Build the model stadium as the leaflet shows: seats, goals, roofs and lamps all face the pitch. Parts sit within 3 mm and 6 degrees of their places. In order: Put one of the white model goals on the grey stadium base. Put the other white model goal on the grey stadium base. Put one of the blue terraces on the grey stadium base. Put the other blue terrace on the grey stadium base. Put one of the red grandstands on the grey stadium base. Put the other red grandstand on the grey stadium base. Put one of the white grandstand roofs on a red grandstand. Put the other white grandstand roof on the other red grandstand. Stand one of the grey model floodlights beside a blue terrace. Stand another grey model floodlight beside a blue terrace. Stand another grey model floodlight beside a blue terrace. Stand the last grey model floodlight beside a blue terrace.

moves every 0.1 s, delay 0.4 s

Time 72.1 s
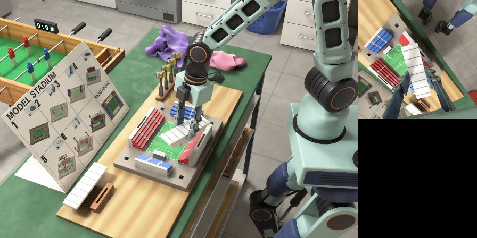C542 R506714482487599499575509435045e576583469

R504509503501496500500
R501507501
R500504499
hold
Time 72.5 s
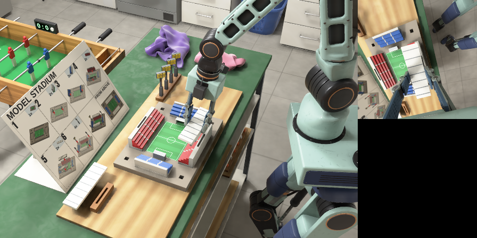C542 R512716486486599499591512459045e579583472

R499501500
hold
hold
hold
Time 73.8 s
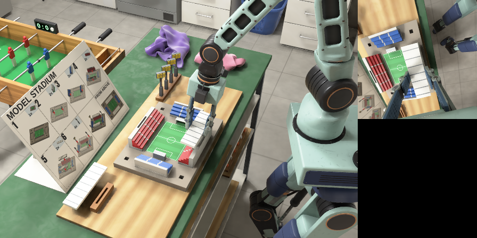C542 R513720487487599499591511460045e576583471

R498503501501500492500
R497504500503500493500
R498505500
R499505500501500499500
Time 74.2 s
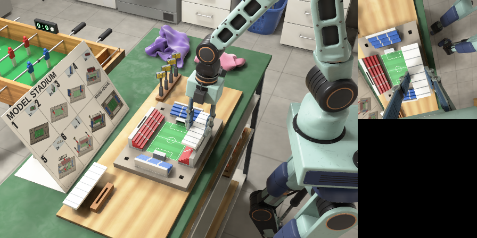C542 R513721487494600496592504460045e571585471

R500505500
R500504500
R500504500
R500504500
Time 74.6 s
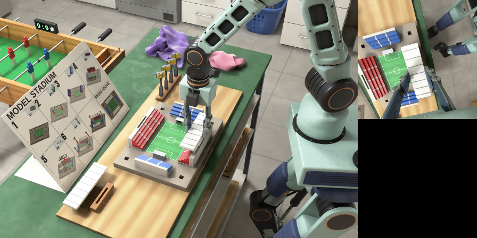C542 R512723487501600499592499460045e566587468

hold
hold
R500500500
hold
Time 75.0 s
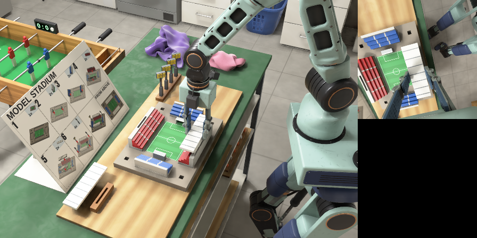C542 R512725487501600499592499460045e564588468

R500500500500500500515
R500500500500500500513
hold
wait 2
R500494500
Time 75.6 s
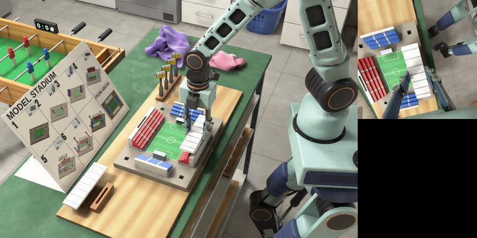C542 R512725487501600499592499460055e564588468

R499488499
R488483493
R474483487500500500497
R462490480500500500500
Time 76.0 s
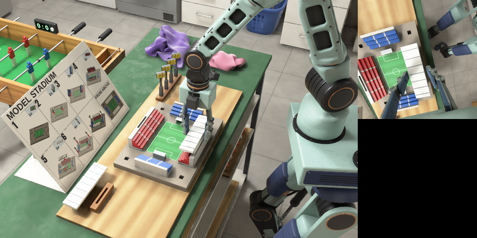C542 R512724487501600499592499460058e565587468

R457498477500500501500
R454502475
R454503475501500502500
R454503476
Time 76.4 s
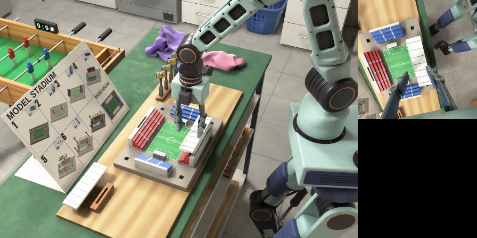C542 R502718481501600499592499460055e564588466

R454502476500500502500e473520484
R454502477500500502500
R454501476
R452500475500500503500
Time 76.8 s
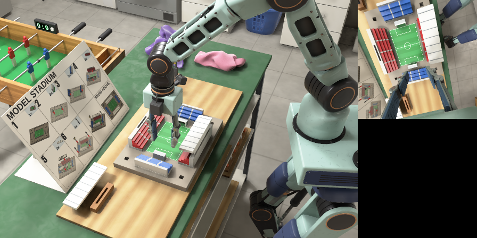C542 R482719470499600501592501460055e551595459

R451500476
R451502476501500502500
R452504477501500502500
R456507478500500503500
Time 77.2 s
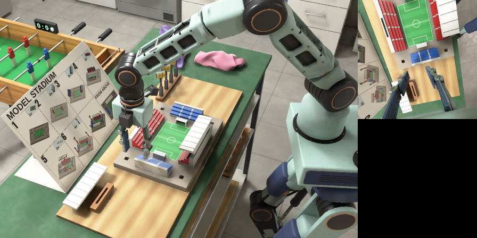C542 R462719459498600501592503460055e540606453

R460509481
R468516485
R477522489500500502500
R487520495
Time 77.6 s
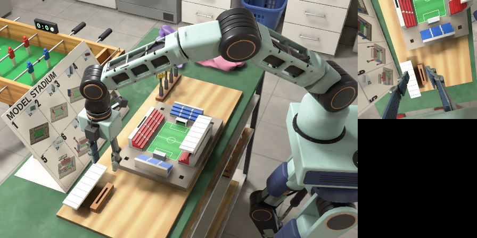C542 R441721449496600502592505460055e527622450

R495513499
R498507500
R500504500
hold
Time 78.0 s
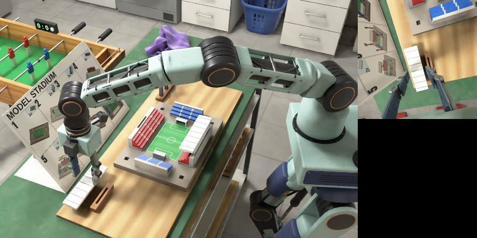C542 R431729444495600503592506460055e519637449

hold
hold
hold
R500506500
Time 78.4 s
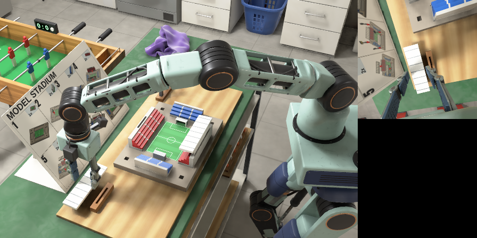C542 R431731444494600502591507460055e519637449

R499511500500499500500
R499513500
R499511500
R500507500
hold
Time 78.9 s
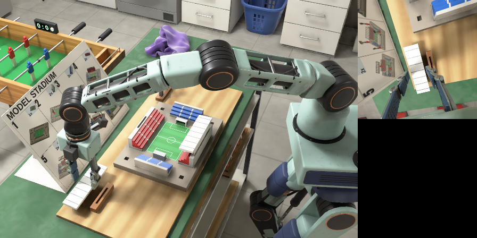C542 R431732444494600502592507460055e519638449

hold
hold
R500500499500500500482
hold
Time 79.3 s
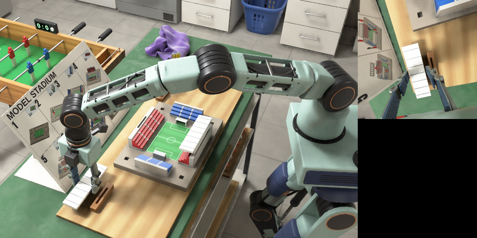C542 R430736444494600502592507461055e518640449

R500500500
hold
hold
hold
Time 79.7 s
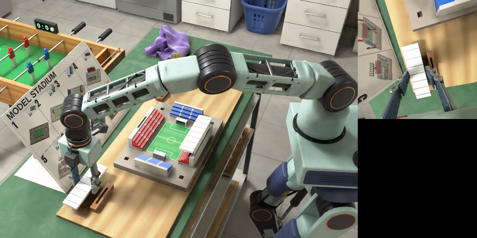C542 R430736444494600502592507461045e518640449

R500496500
R500489500
R503478504e505487499
R508468512499500499500e509477503
R516468525499500498500
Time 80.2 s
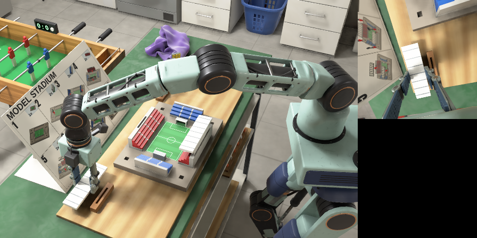C542 R430736444494600502592507461045e518640449

R523476537498500497500
R529484543497500496500
R531490545497500496500
R530493544498500496500
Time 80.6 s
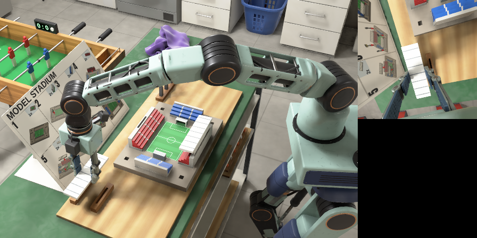C542 R434724449494600501592506461045e522630451

R530493545498500496500
R529492545497500496500
R530493544497500496500e510487520
R531493544498500496500
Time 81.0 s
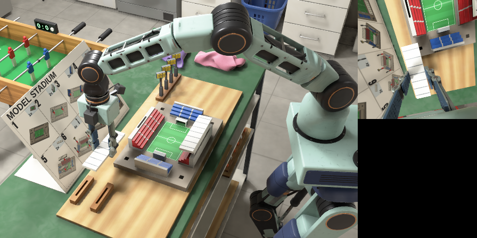C542 R446719469499600497592500461045e528617461

R531492544498500496500
R528494542498500496500
R523501537498500496500
R516506527
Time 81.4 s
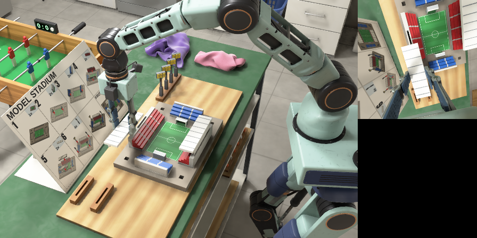C542 R459716488504600493592493461045e533609471

R508510514499500499500
R503510504
R500507500
R499502499501500500500
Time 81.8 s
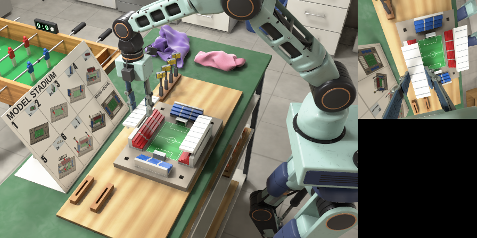C542 R469715504508599489592488462045e535607479

R500500499
hold
R500500500
hold
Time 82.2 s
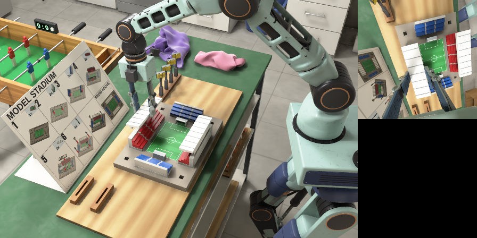C542 R470718505509599489591488461045e534609480

hold
R500501500
R500502500499500500500
R500504500
R499505500
R499504500
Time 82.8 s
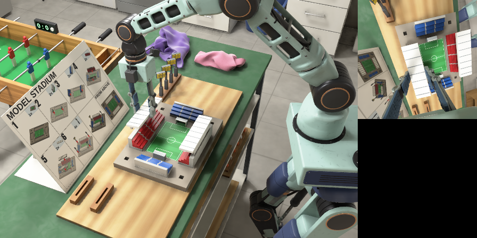C542 R470719505509599490591488461045e535608480

R499502502501500502500
R499503502502500504500
R502502501504501505500
R503502499506500504500
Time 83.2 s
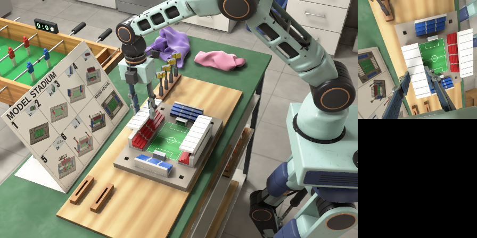C542 R470720505509599489591487462045e534609480

R503503497507500503500
R501503498506500502500
R500504499
R500504499
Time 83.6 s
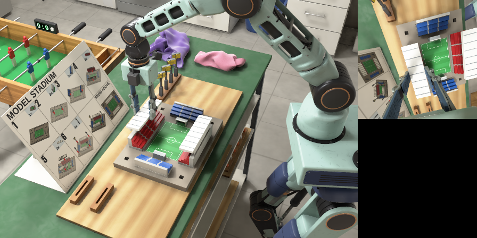C542 R470721505503600494592495461045e537606478

R499505500
R499505500
R499504500500500501500
R500503499
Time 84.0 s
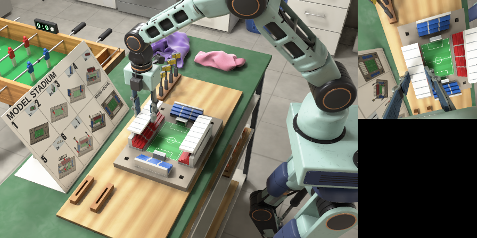C542 R471723505501600499592499461045e537605475

hold
hold
hold
R500501500500500500515
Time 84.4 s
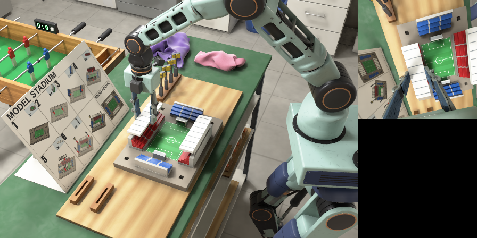C542 R471725505500600499592500461045e537606475

R500501500500500500513
R500500500
hold
R500497500
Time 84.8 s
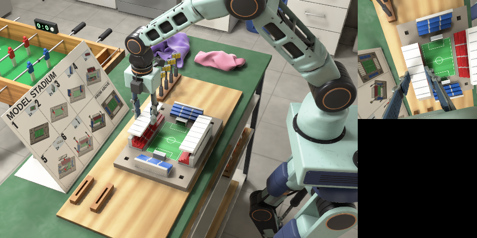C542 R471725504500600500592500461048e537606475

R500492500
R501484505500502500500e505495498
R503478513500506500500e507493500
R505477524500511500463e507494506
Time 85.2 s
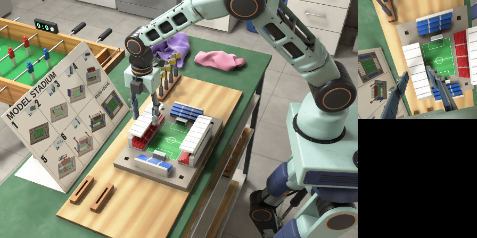C542 R471725504500600499592500461058e537606475

R508482537500516500500e503498511
R510488545499520500500
R510490547500522500500
R511490549500522499500
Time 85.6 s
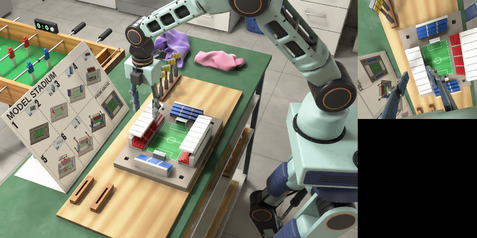C542 R472716510500600500588500453057e540603476

R511489550500522500500
R511490550500521500500
R511492547501520500500
R509497540501518500500
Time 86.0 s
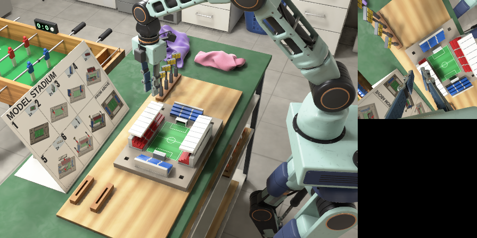C542 R476711530500600499569499427021e540604483

R506502532500514500500e493511513
R504507521500509500500
R501510509
R500508502501501500500
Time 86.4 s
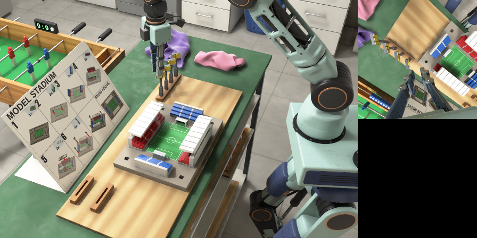C542 R480708551500600499543500410021e538607492

R499505500
R499503500
hold
R500500499
